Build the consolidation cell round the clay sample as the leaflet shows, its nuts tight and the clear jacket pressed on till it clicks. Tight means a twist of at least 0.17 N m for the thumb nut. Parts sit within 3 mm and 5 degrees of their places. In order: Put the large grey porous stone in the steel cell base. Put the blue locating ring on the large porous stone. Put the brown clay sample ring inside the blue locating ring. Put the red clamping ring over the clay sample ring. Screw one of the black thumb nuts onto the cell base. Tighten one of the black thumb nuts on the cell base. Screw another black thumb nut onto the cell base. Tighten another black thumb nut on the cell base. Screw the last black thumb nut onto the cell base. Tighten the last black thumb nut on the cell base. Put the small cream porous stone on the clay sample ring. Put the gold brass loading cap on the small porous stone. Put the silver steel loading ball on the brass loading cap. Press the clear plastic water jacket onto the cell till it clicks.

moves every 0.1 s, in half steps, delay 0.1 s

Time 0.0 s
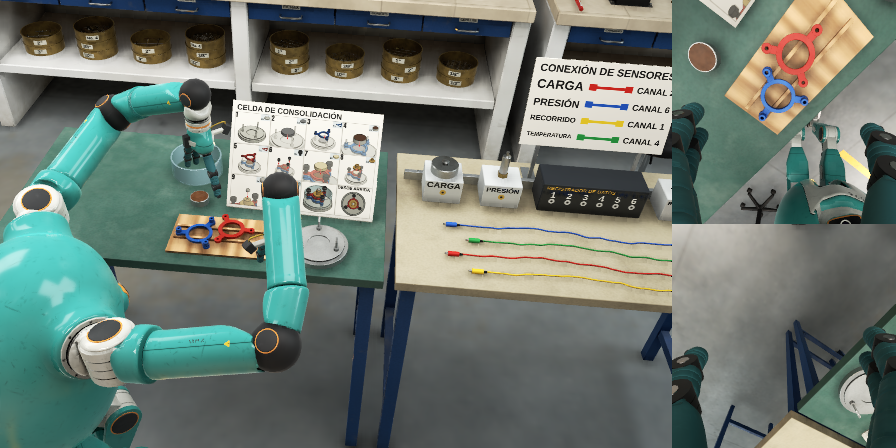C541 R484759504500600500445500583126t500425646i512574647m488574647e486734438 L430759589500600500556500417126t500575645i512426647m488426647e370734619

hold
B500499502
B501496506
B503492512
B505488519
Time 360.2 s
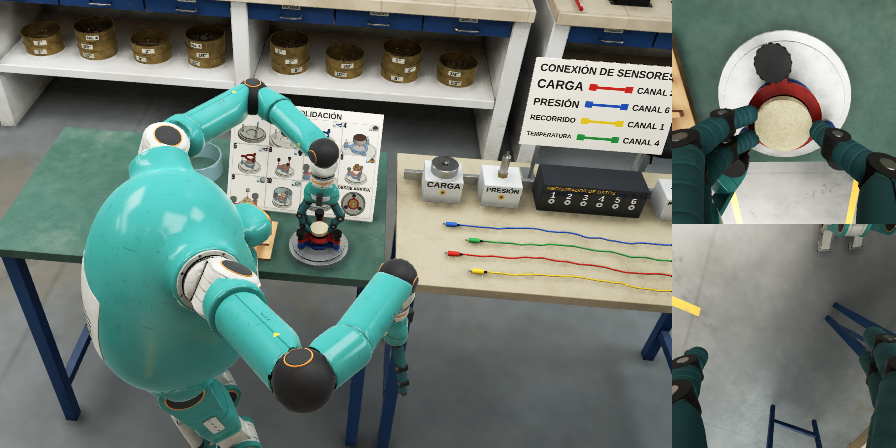C541 R539771460500600500458500591126t500425646i512574647m488574647e499703397 L504792582498600499599502485042t500530646i512471647m488472647e456731639

hold
L500502500
L500504500
hold
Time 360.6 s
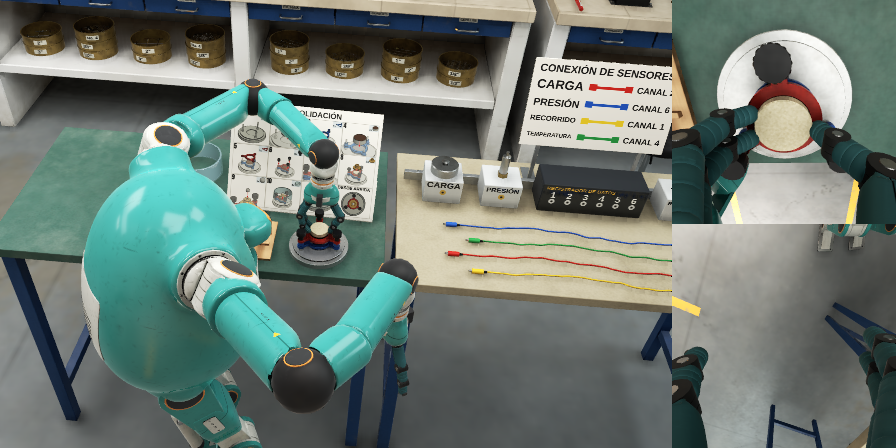C541 R539771460500600500458500591126t500425646i512574647m488574647e499703397 L504792582498600499599502485042t500530646i512471647m488472647e456731639

L500502500
L500502500
hold
L500502500t500493498i500506499m500505499
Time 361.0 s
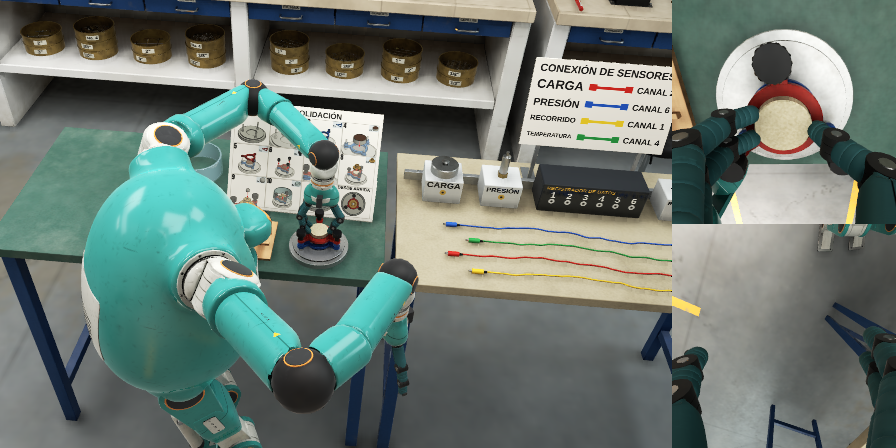C541 R539771460500600500458500591126t500425646i512574647m488574647e499703397 L504793582498600499599502485036t500527645i512473646m488474646e456732639

L500504500t500495499
Li500503500m500503500
L500500500t500496500i500504500
Lm500503500
hold
Li500503499m500503499
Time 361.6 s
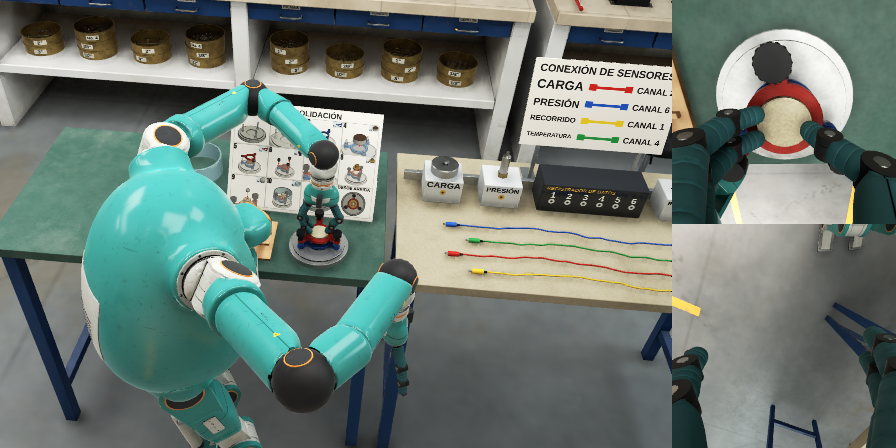C541 R538771460500600500458500591126t500425646i512574647m488574647e499703398 L504793582498600499599502485029t500522645i512476646m488476646e456732639

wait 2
Lt500498499
Lt500501500i500501500m500501500
Lt500505501i500498500m500498500
Lt500506501i500497500m500497500
Lt500507501
L501502502t500507501
Lt500506501
hold
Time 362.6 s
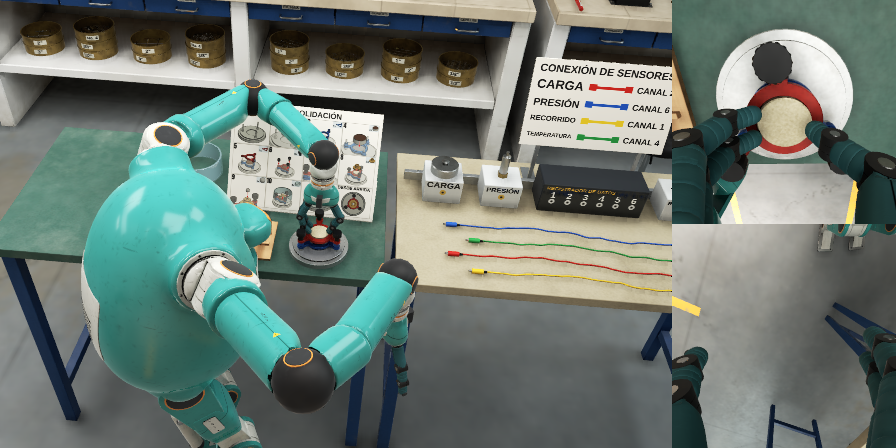C541 R538771460500600500458500591126t500425646i512574647m488574647e499703397 L504793582498600499599502485038t500528645i512473646m488473646e456732639

Lt500500501
Lt500498500
hold
L500496500t500503499i500495500m500495500
L500490500t500504500
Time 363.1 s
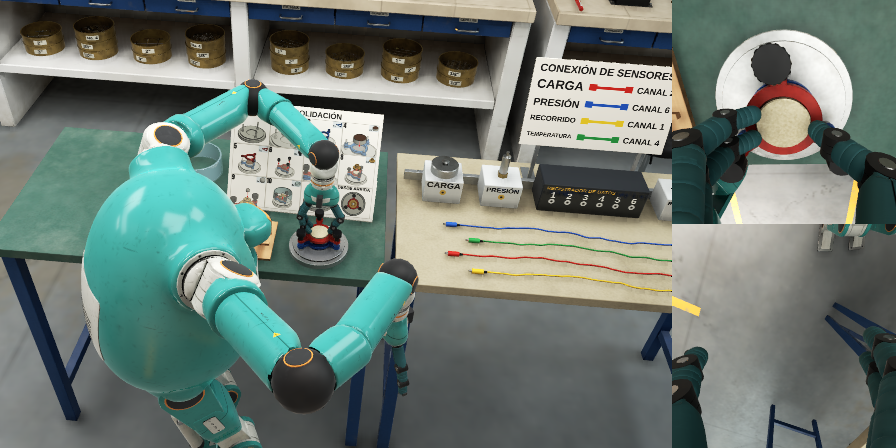C541 R539771460500600500458500591126t500425646i512574647m488574647e499703397 L504793582498600499599502485039t500529646i512473646m488473646e456732639

L502480499
L502468499
L502456499
L500448500
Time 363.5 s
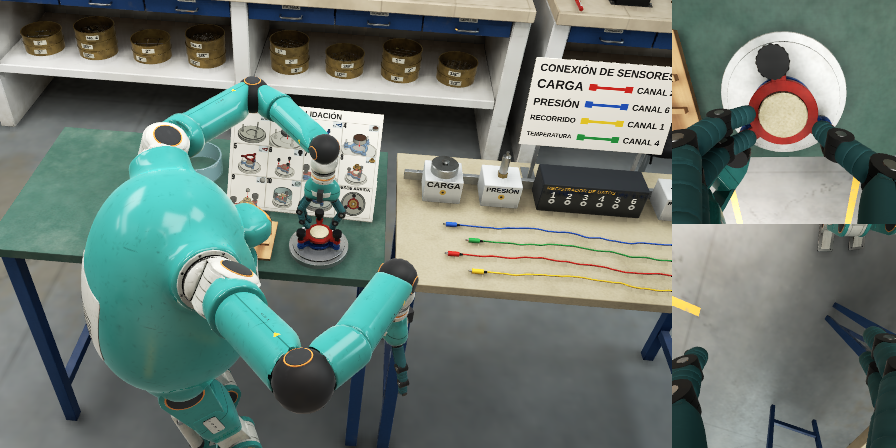C541 R539771460500600500458500591126t500425646i512574647m488574647e499703397 L504787582498600499599502485047t500533646i512468646m488469646e457729639

L499438503
L497426507500502500500
L495420513
L493418517
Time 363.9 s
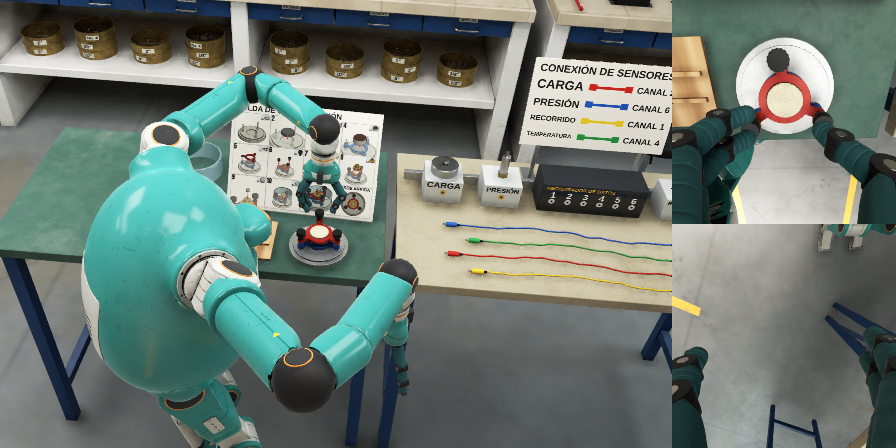C541 R539771460500600500458500591126t500425646i512574647m488574647e499703397 L503773583498600499599502484048t500533646i512468646m488468646e456722640

L491420523500502500500
L492424530
L493430539
L495436549501502502500e468464510
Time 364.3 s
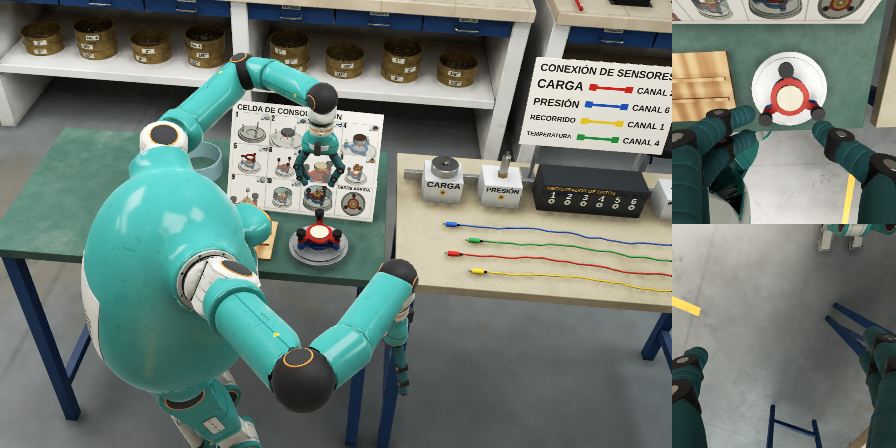C541 R539771460500600500458500591126t500425646i512574647m488574647e499703397 L502755589499600499599501483048t500533646i512468646m488468646e452713641

L492444559501504502500e458456510
L489446566
L490450570500502500500e452466511
L491458572500502500500e452466509
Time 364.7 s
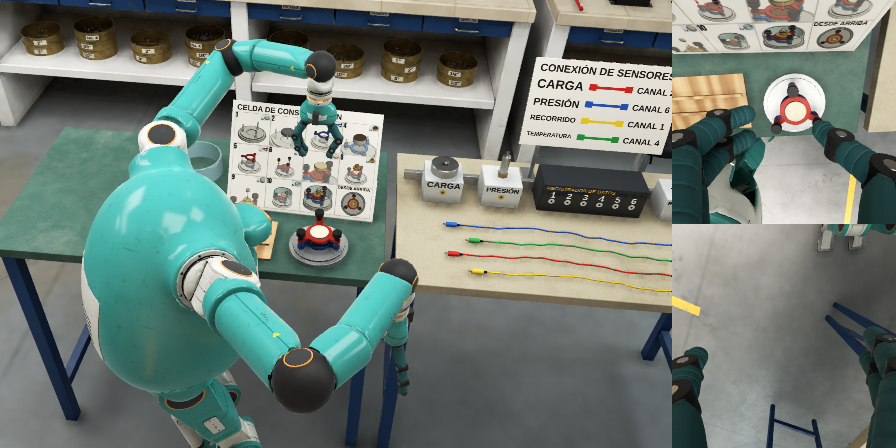C541 R539771460500600500458500591126t500425646i512574647m488574647e499703397 L500743602498600499598502481048t500533646i512468646m488468646e443705643

L488464574
L486466578502502499500e456478506
L486474578
L486474578501504502500e466488504
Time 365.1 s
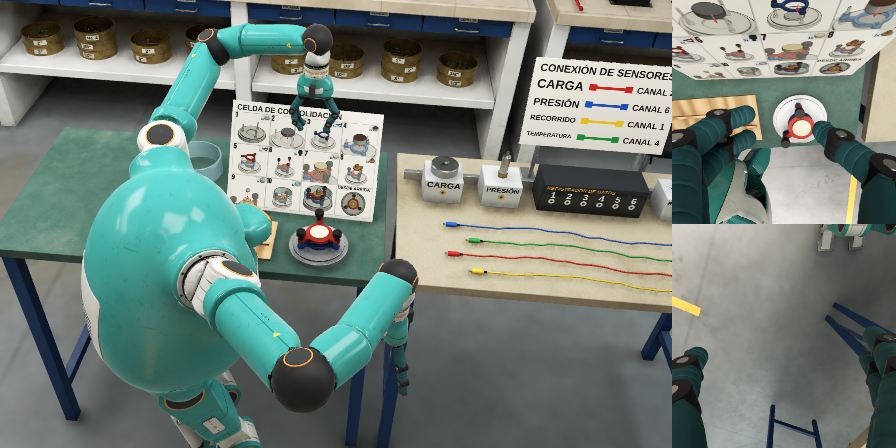C541 R539771460500600500458500591126t500425646i512574647m488574647e499703397 L497735619498600500598501480048t500533646i512468646m488468646e433700645

L487476577
L490478577502502499500e476488500
L490486580
L488488581502502499500
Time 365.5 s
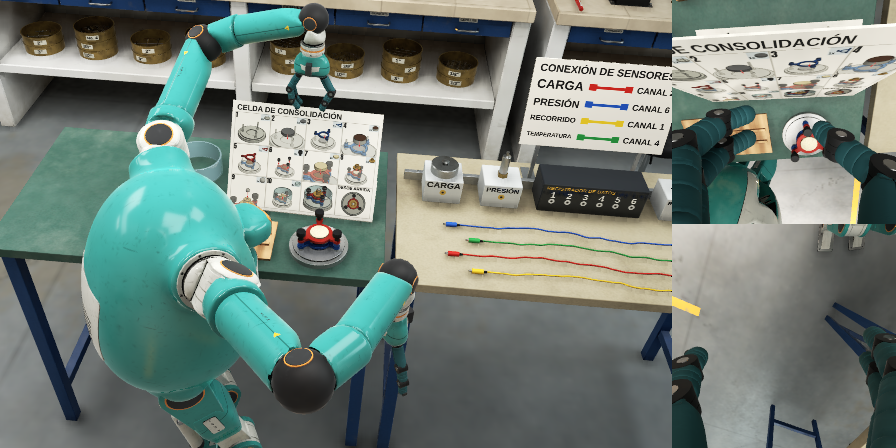C541 R539771460500600500458500591126t500425646i512574647m488574647e499703397 L494730636498600500598502478048t500533646i512468646m488468646e426697646

L486498582
L487500580e489500502
L488504581
L489506583502502499500
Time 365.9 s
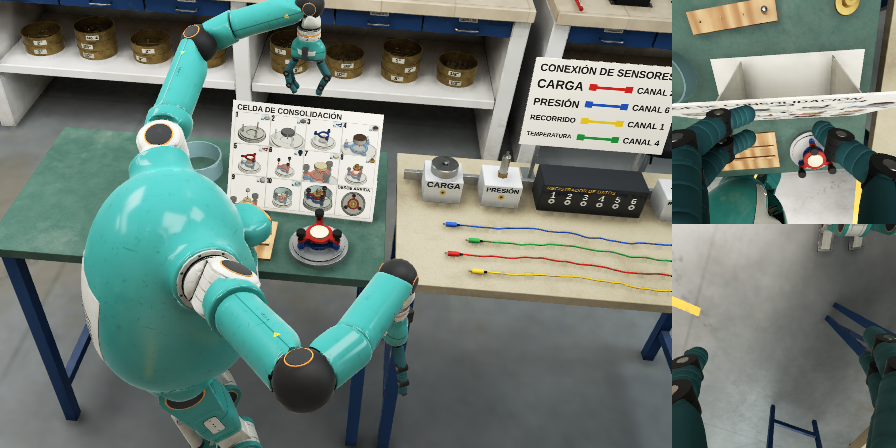C541 R539771460500600500458500591126t500425646i512574647m488574647e499703397 L492729654498600500597502477048t500533646i512468646m488468646e423698647

L489512583
L490516580
L490518573
L492518562
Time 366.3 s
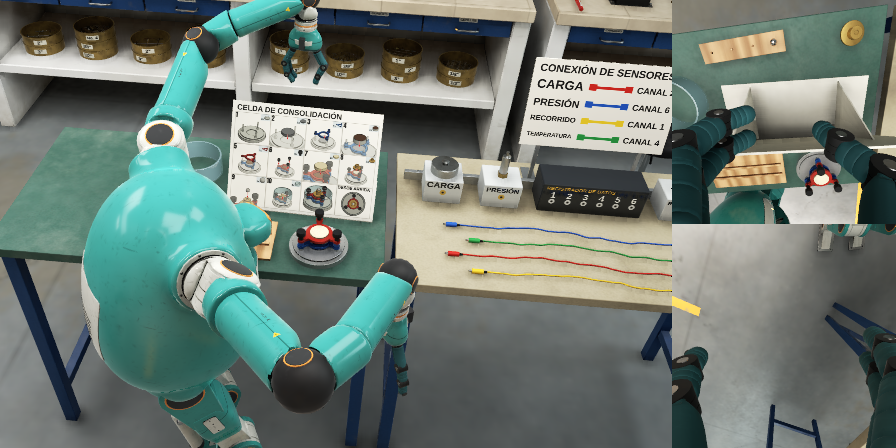C541 R539771460500600500458500591126t500425646i512574647m488574647e499703397 L489732671498600500597501476048t500533646i512468646m488468646e424700647

L492518552
L492516542
L496512532
L498508521
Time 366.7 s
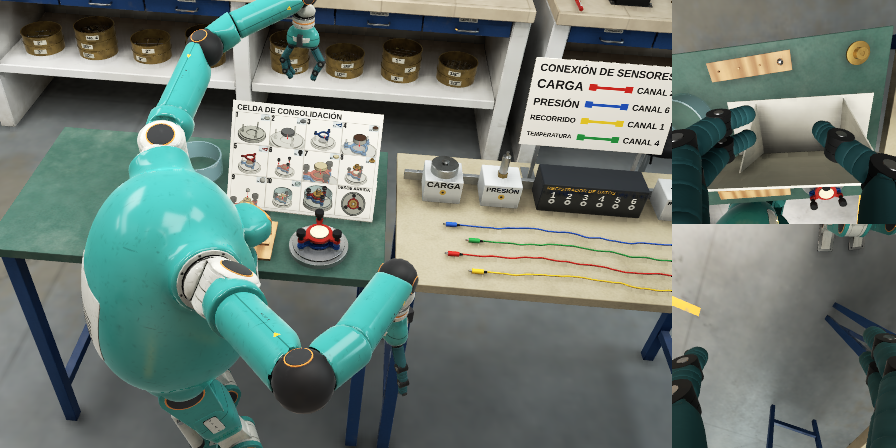C541 R539771460500600500458500591126t500425646i512574647m488574647e499703397 L487736682498600500597502476048t500533646i512468646m488468646e426701647

L499504513
L499502506
hold
hold
hold
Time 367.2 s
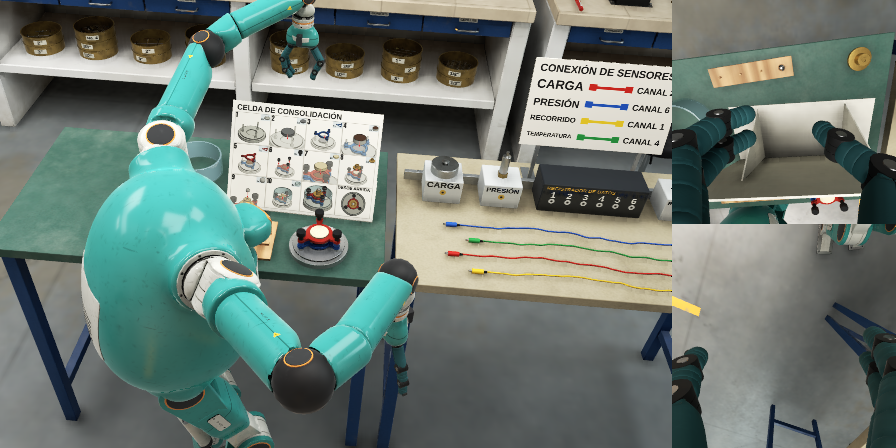C541 R539771460500600500458500591126t500425646i512574647m488574647e499703397 L487737685499600500597502476048t500533646i512468646m488468646e427702647

B503498499
B513493498
B526485496
B538478493
B546473491
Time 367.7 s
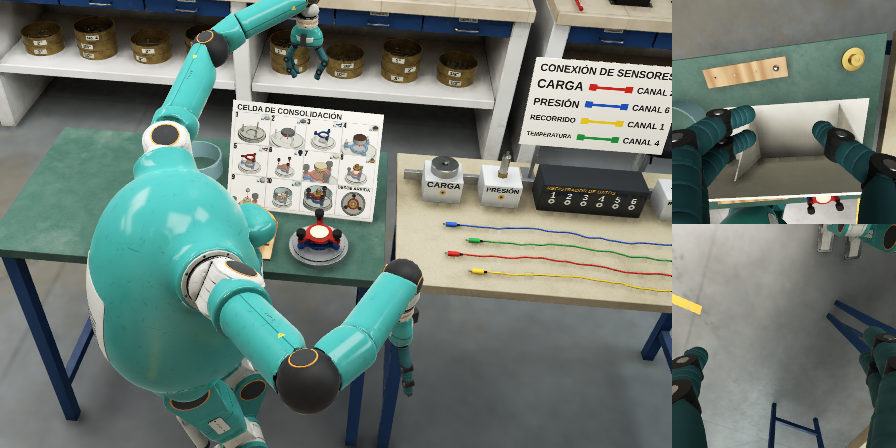C541 R543771459500600500458500591126t500425646i512574647m488574647e505703396 L493736684499600500597501476048t500533646i512468646m488468646e434702647

L508500497 B549472491
B547473492
B540477493
B530482495
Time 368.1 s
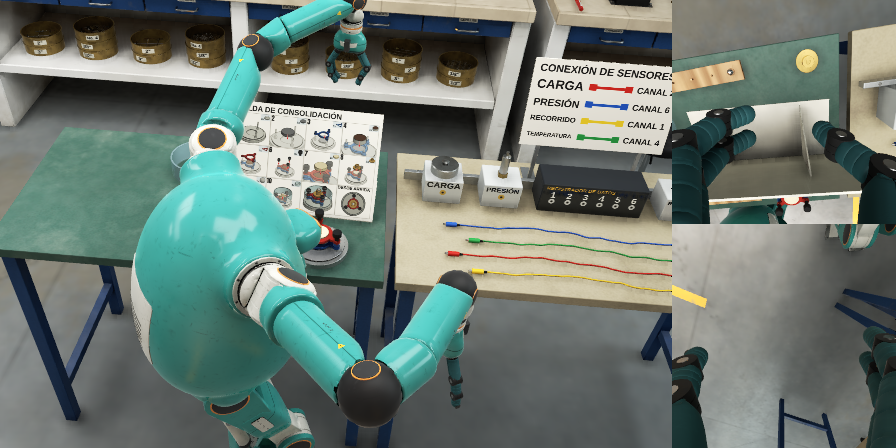C541 R567771454499600500461500592126t500425646i512574647m488574647e525703392 L523737679498600501596502473048t500533646i512468646m488468646e461702644

B518489497
hold
hold
hold
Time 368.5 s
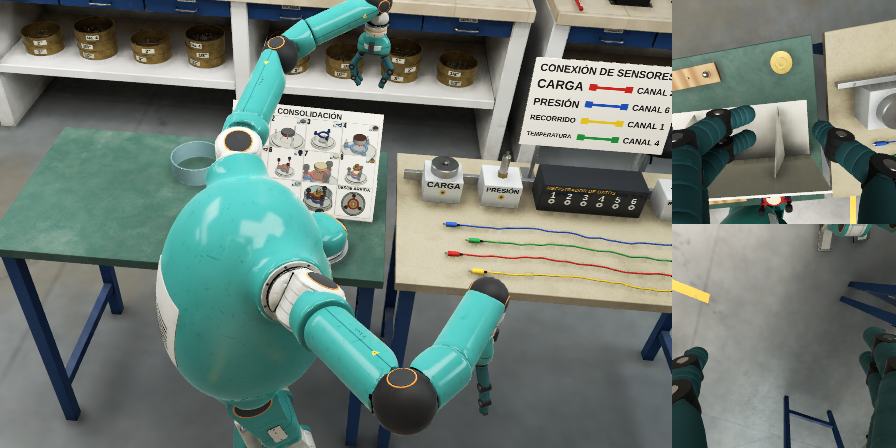C541 R577772451499600500462500592126t500425646i512574647m488574647e535703390 L536737677498600501596502472048t500533646i512468646m488468646e474702643

hold
hold
hold
hold
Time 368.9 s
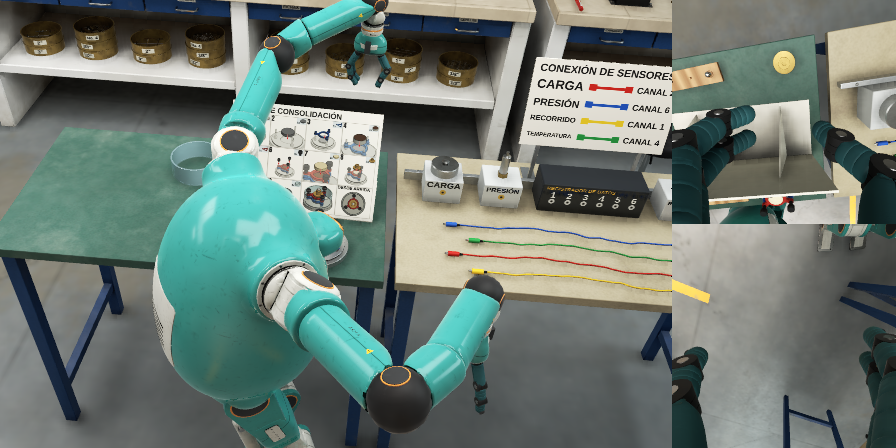C541 R576771451500600500462500592126t500425646i512574647m488574647e534703390 L534737678499600500596502472048t500533646i512468646m488468646e473702643

hold
hold
hold
L501506502
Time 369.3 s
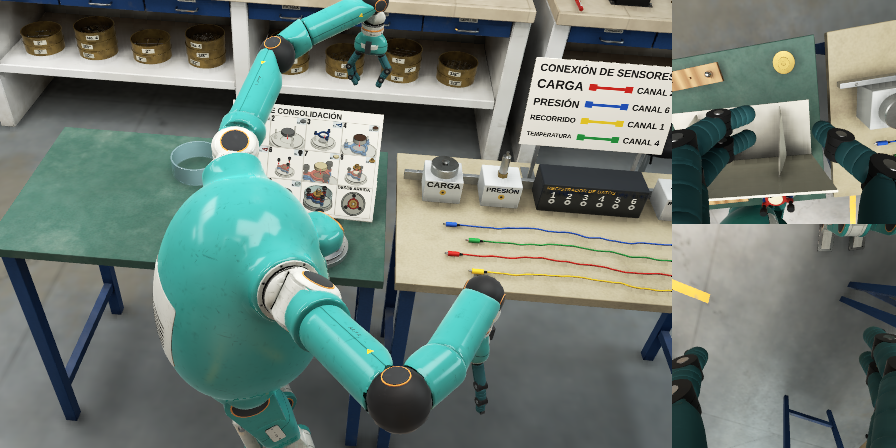C541 R576771451500600500462500592126t500425646i512574647m488574647e534703390 L534737678499600501596501472048t500533646i512468646m488468646e473702643

L499512506
L498522508
L501532512
L502542513
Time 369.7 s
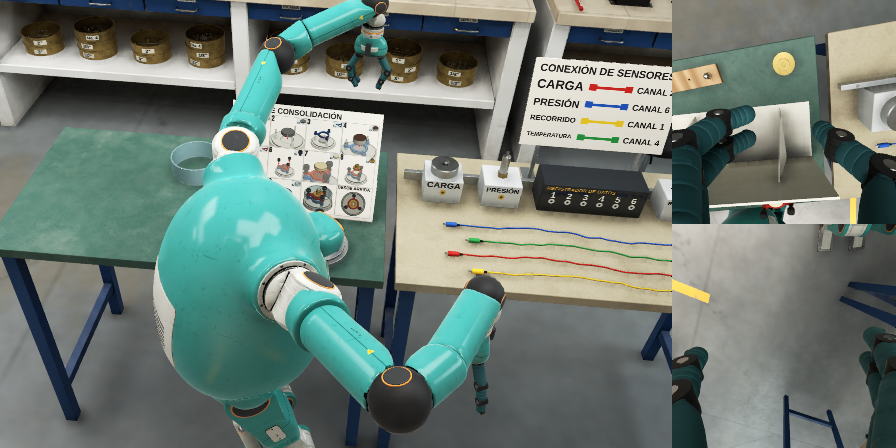C541 R576771451500600500462500592126t500425646i512574647m488574647e534703390 L534739679498600500596502472048t500533646i512468646m488468646e473703644

L503552515
L504562517
L503572515
L502576513500498500500
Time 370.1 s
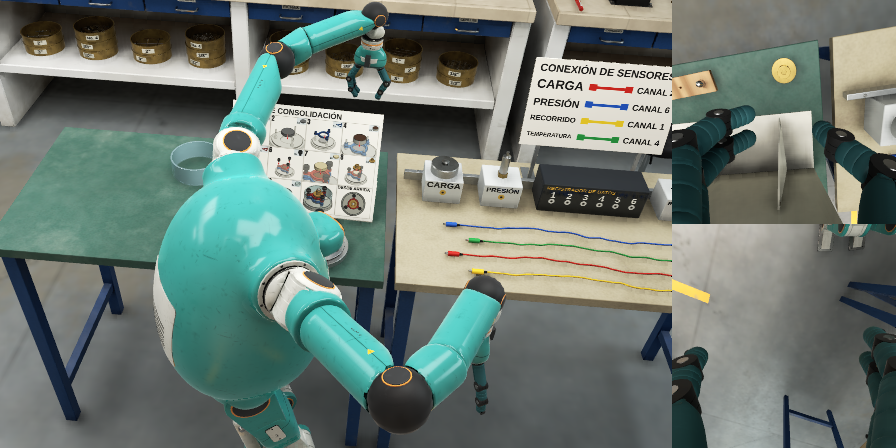C541 R576771451500600500462500592126t500425646i512574647m488574647e534703390 L535750682498600500596502472048t500533646i512468646m488468646e472707645

L501576512
L501578509
L500578507
L499578506
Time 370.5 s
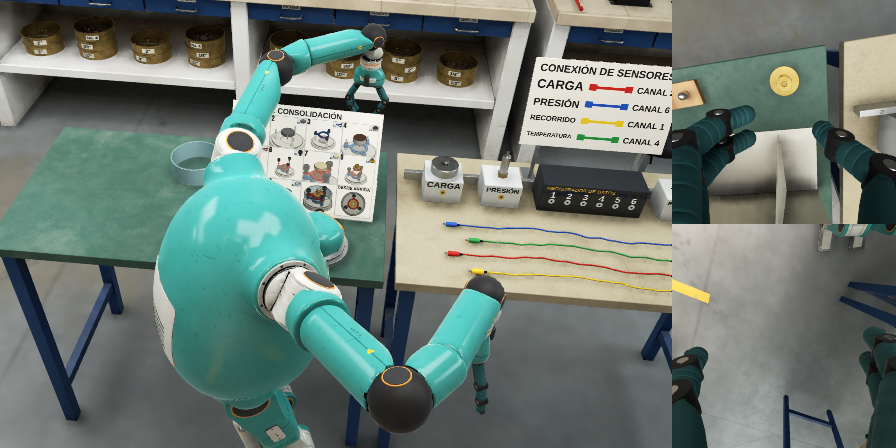C541 R576771451500600500462500592126t500425646i512574647m488574647e534703390 L535767684498600500596502473048t500533646i512468646m488468646e472714646

L498576504
L499568503
L499556503
L498546501
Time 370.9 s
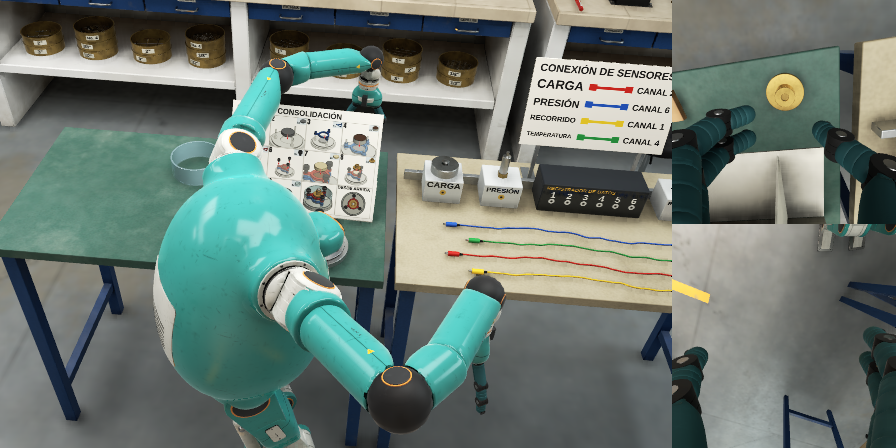C541 R576771451500600500462500592126t500425646i512574647m488574647e534703390 L535784685498600500596502473048t500533646i512468646m488468646e471721647

L500538500
L500528500
L501518502
hold
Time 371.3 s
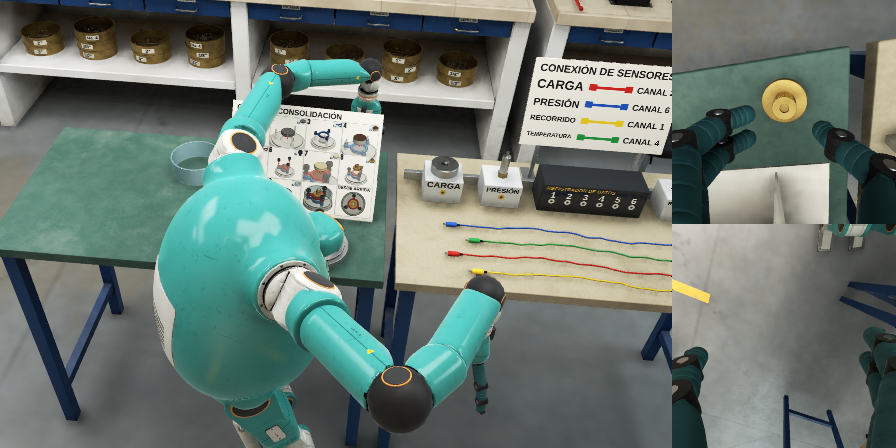C541 R576771451500600500462500592126t500425646i512574647m488574647e534703390 L535792685498600500596502473048t500533646i512468646m488468646e472724647

L500502500
hold
hold
Le504490499
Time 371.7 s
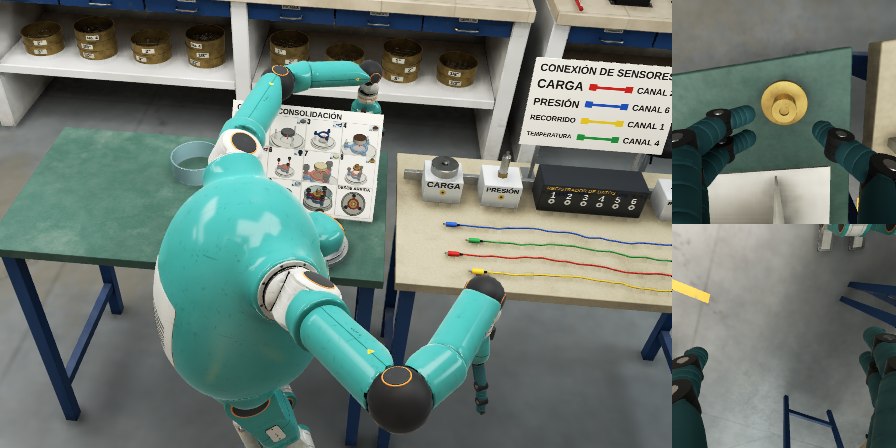C541 R576771451500600500462500592126t500425646i512574647m488574647e534703390 L535793686498600500596502473048t500533646i512468646m488468646e472725647

Le508480497
Le509476496
L502500499e509478496
Le509478496
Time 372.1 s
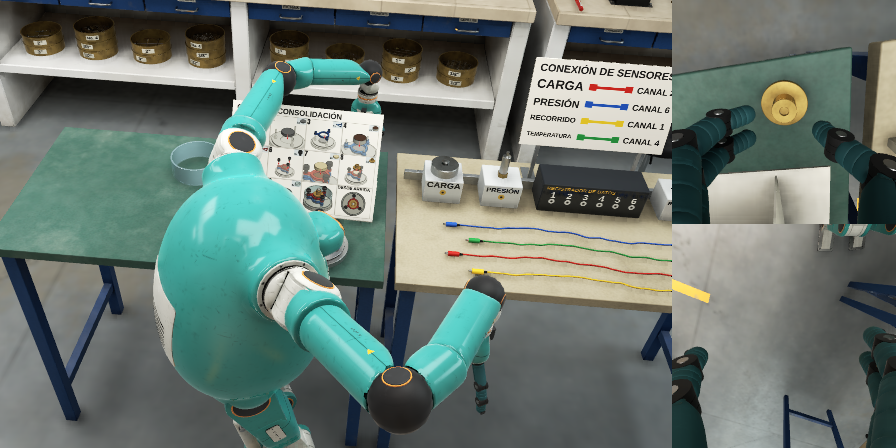C541 R576771451500600500462500592126t500425646i512574647m488574647e534703390 L535793686498600500596502473048t500533646i512468646m488468646e473721647

Le509478496
Le509478496
Le511478495
Le513480494
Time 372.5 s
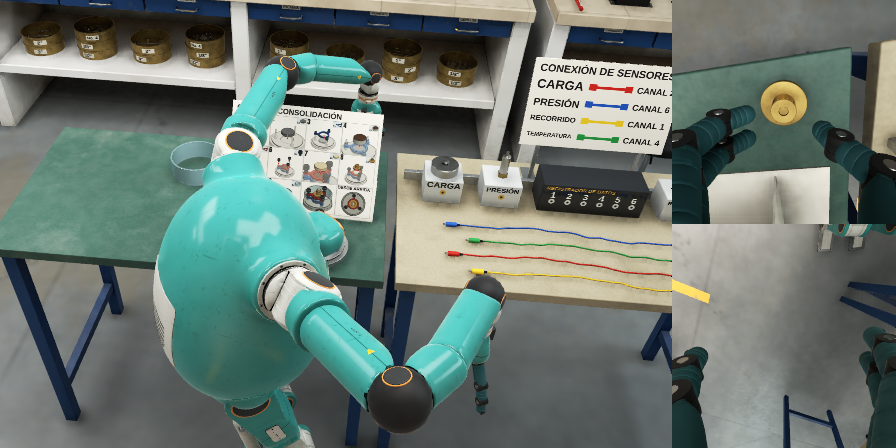C541 R576771451500600500462500592126t500425646i512574647m488574647e534703390 L535794686498600500596502473048t500533646i512468646m488468646e475716646

Le513482494
hold
hold
L498500501
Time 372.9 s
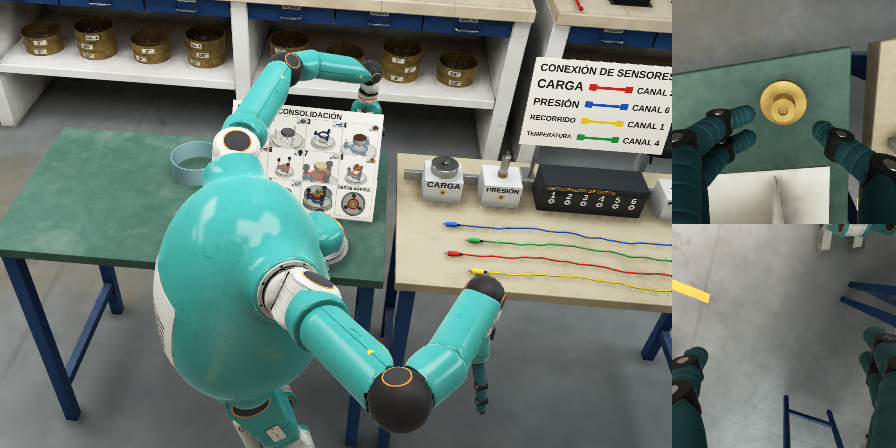C541 R576771451500600500462500592126t500425646i512574647m488574647e534703390 L535793685498600500596502473048t500533646i512468646m488468646e477713645

hold
hold
L502516499t500496500i500504500m500504500
L502530499t500497499i500502500m500502500
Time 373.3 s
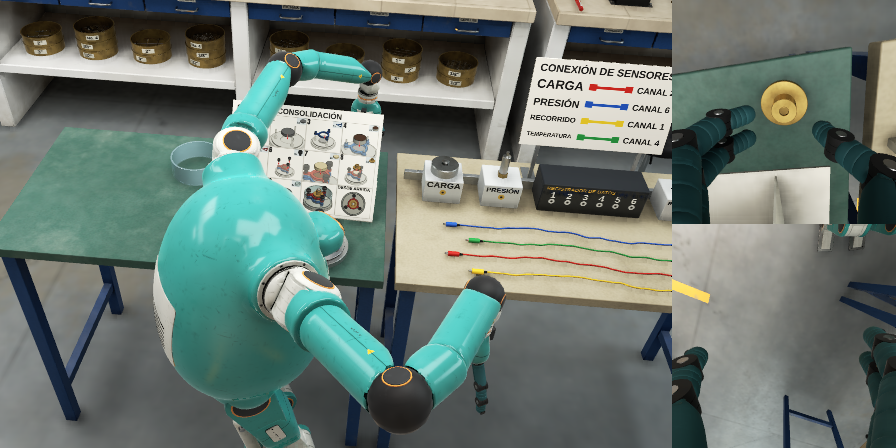C541 R576771451500600500462500592126t500425646i512574647m488574647e534703390 L535794686499600500596502473048t500533646i512468646m488468646e477713645

L502538499t500497500i500503500m500503500
L502534499t500497500
L499528498t500494499i500504499m500504499
L500520500t500499500i500501500m500501500
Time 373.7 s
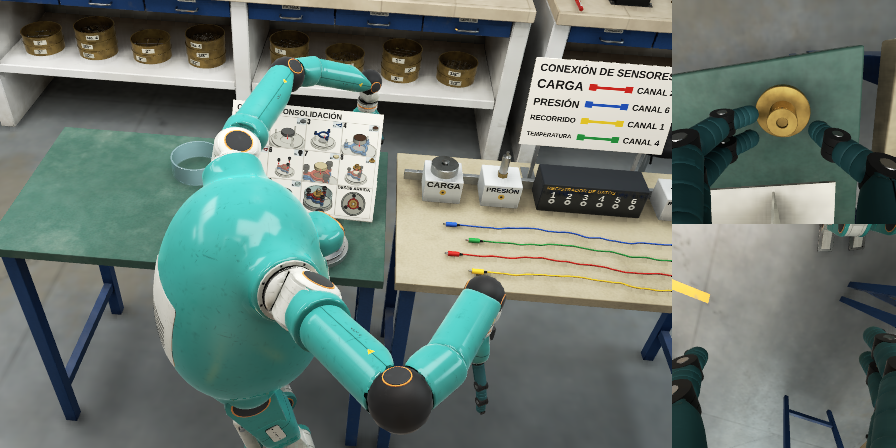C541 R576771451500600500462500592126t500425646i512574647m488574647e534703390 L535801685498600500596502473041t500529645i512471646m488471646e479717645

L498514501
L498510501
L500508500
L502506499
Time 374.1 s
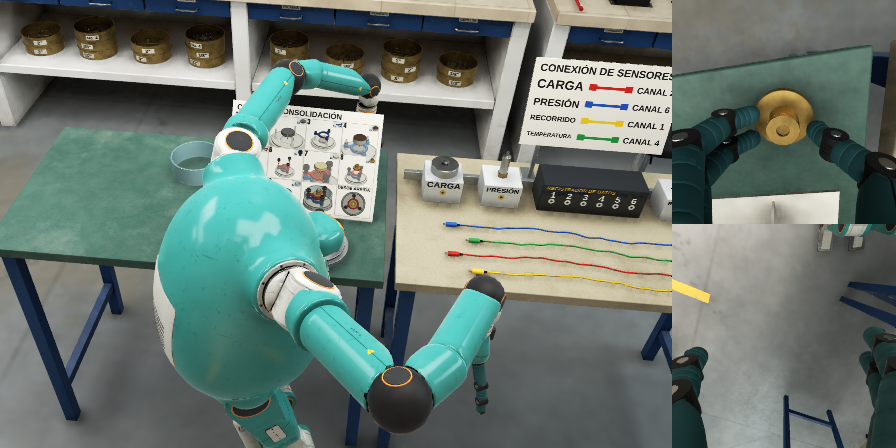C541 R576771451500600500462500592126t500425646i512574647m488574647e534703390 L535804685498600500596502473039t500528645i512472646m488472646e479718645

hold
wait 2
L498500501t500496500i500504500m500504500
hold
Lt500496500i500505500
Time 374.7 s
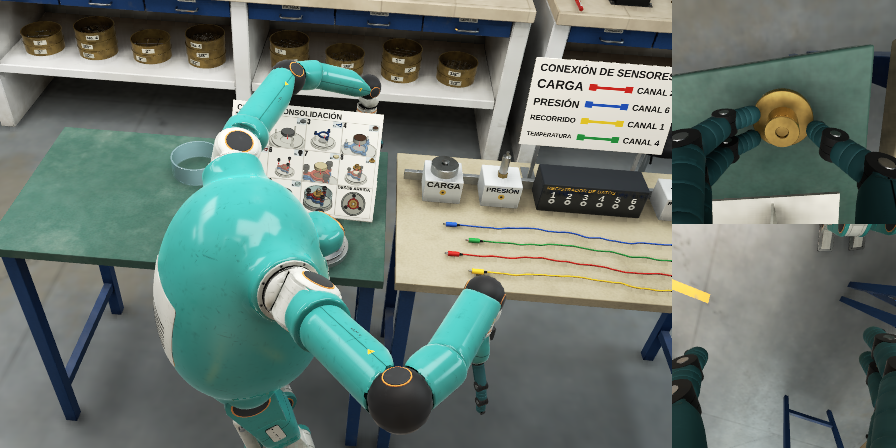C541 R576771451500600500462500592126t500425646i512574647m488574647e534703390 L535805685498600500596502473036t500527645i512473646m488473646e479719645

Lt500496500i500504500m500504500
Lt500496500i500504500m500504500
Lt500496500i500504500
Lt500496500i500504500m500504500
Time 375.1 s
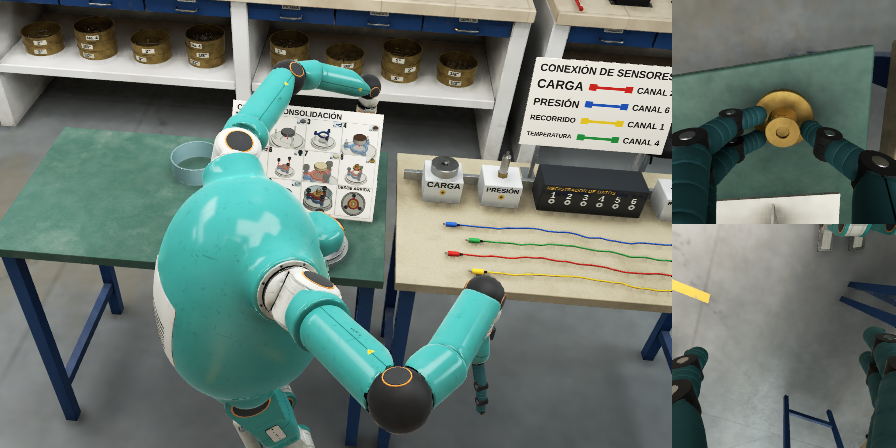C541 R576771451500600500462500592126t500425646i512574647m488574647e534703390 L535805685498600500596502473027t500522645i512478646m488478646e479719645

Lt500496500i500504500m500504500
Lt500501500i500504500
Li500499500m500504500
Li500499500m500504501
Lm500504500
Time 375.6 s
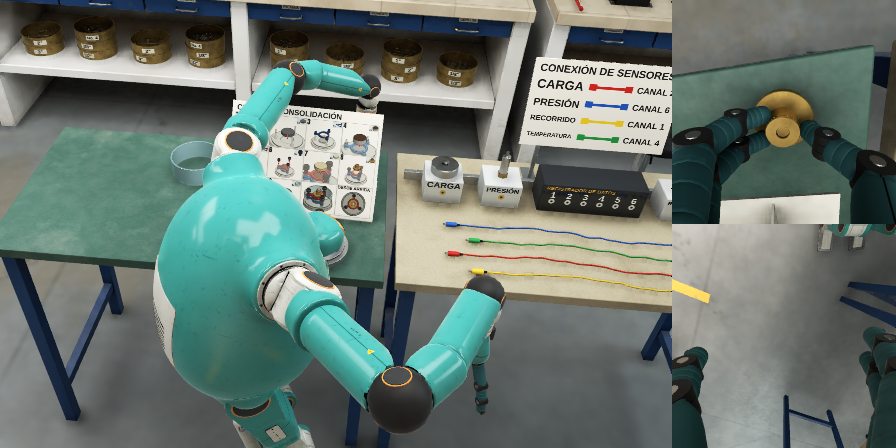C541 R576771451500600500462500592126t500425646i512574647m488574647e534703390 L535805685498600500596502473023t500522646i512481647m488482646e479719645

Lt500496499i500503499m500501499
Lt500492498i500507498m500504498
Lt500490497i500508498m500505498
Lm500507498
Lt500490496i500509497m500508497
Lt500488496i500510497m500509497
hold
Lt500487496i500510497m500510497
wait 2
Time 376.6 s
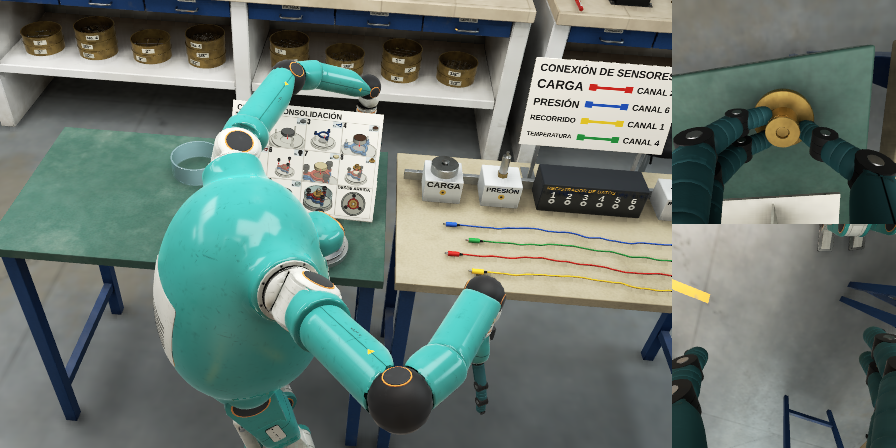C541 R576771451500600500462500592126t500425646i512574647m488574647e534703390 L535805685498600500596502473019t500519645i512482646m488484646e479719645

L499496503
L499492503
L501488502
L500486500
L500484500t500487495i500512496m500510496
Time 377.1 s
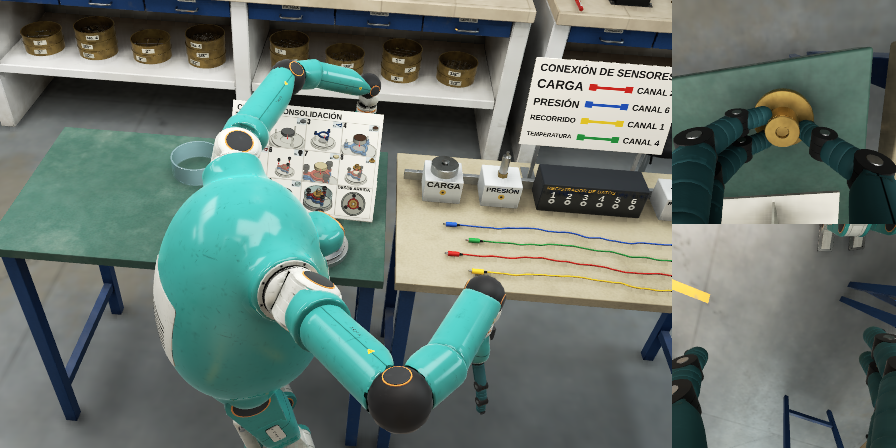C541 R576771451500600500462500592126t500425646i512574647m488574647e534703390 L535804686498600500596502473019t500519645i512482646m488484646e479718645

L500482500t500485493i500513495m500512495
L500484500t500483493i500515495m500513495
L499488498t500482492m500514494
Li500515494
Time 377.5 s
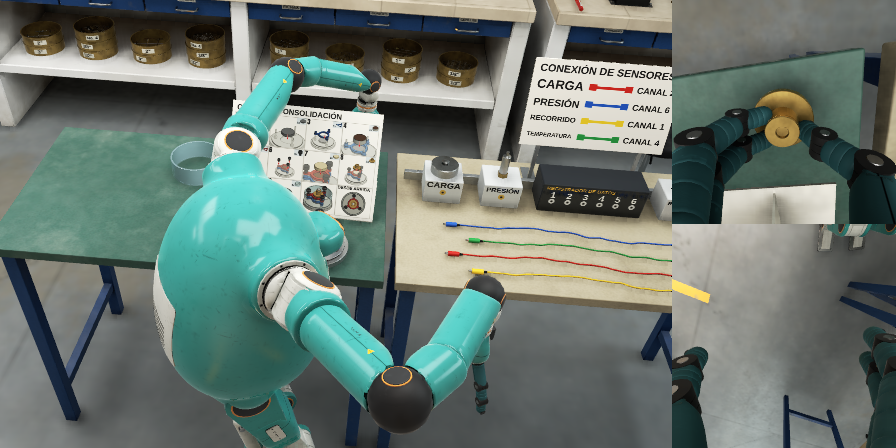C541 R576771451500600500462500592126t500425646i512574647m488574647e534703390 L535800686499600500596502473018t500519645i512482646m488484646e478717645

hold
hold
L500492500
L498484501
